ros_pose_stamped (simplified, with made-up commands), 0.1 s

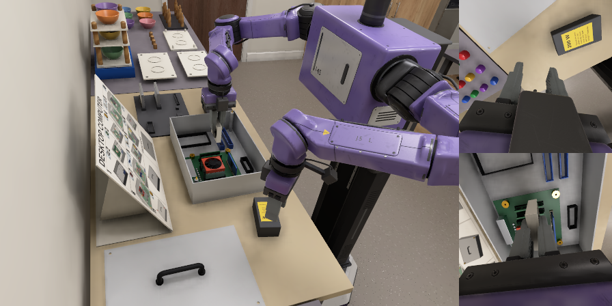R 430 -84 145, 0 0 -100, -100 -1 0, 14. L 400 300 171, 0 -1 -100, -71 -70 0, 40. Base. Camera 702 753 740, -28 -73 -62, -95 30 8
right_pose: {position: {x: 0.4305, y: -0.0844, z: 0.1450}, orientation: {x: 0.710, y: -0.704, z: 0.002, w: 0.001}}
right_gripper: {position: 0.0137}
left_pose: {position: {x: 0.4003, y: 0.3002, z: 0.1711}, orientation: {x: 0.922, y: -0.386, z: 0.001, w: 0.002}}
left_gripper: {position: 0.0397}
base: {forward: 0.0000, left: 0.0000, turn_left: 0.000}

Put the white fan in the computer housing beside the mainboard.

right_pose: {position: {x: 0.3723, y: -0.0442, z: 0.1309}, orientation: {x: 0.710, y: -0.704, z: -0.001, w: 0.002}}
right_gripper: {position: 0.0003}
left_pose: {position: {x: 0.4001, y: 0.3002, z: 0.1709}, orientation: {x: 0.922, y: -0.386, z: 0.002, w: 0.002}}
